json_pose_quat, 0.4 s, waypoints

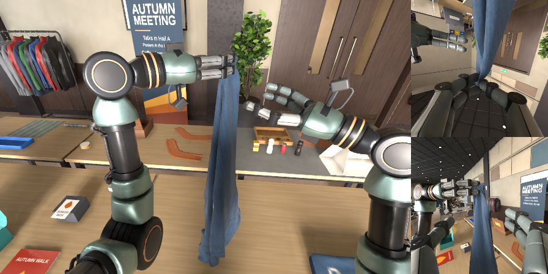R 543 -74 1555, 49 86 17, 87 -49 0, 91, tips 0 -54 146, 12 54 147, -12 54 147. L 579 4 1621, 59 -81 0, 81 59 0, 0, tips 0 8 144, 12 -7 145, -12 -5 145. Base. Head 6 32. Camera 144 7 1700, 85 8 -53, 10 -100 0
{"right": {"position": [0.543, -0.074, 1.555], "rotation": [0.384, -0.557, -0.325, -0.660], "gripper": 0.091, "thumb": [0.000, -0.054, 0.146], "index": [0.012, 0.054, 0.147], "middle": [-0.012, 0.054, 0.147]}, "left": {"position": [0.579, 0.004, 1.621], "rotation": [0.629, 0.320, 0.630, -0.322], "gripper": 0.000, "thumb": [0.000, 0.008, 0.144], "index": [0.012, -0.007, 0.145], "middle": [-0.012, -0.005, 0.145]}, "base": [0.000, 0.000, 0.000], "head": [0.099, 0.551]}

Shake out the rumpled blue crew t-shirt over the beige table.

{"right": {"position": [0.568, -0.024, 1.567], "rotation": [0.383, -0.559, -0.325, -0.660], "gripper": 0.082, "thumb": [0.000, -0.053, 0.146], "index": [0.012, 0.051, 0.147], "middle": [-0.012, 0.051, 0.147]}, "left": {"position": [0.579, 0.006, 1.621], "rotation": [0.630, 0.321, 0.630, -0.322], "thumb": [0.000, -0.014, 0.131], "index": [0.012, 0.009, 0.136], "middle": [-0.012, 0.010, 0.137]}}
